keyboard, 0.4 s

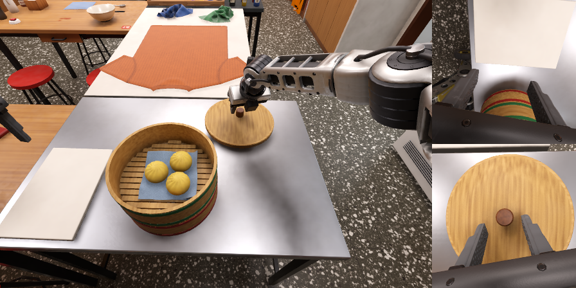R 85 454 535, -9 90 43, 98 -1 22, 50. L -399 311 239, 1 100 0, 19 0 98, 72. Base. Head 2 50. Camera 1323, 0 77 64, 100 0 0

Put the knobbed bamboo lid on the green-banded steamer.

R> a1 f9 w4 z10
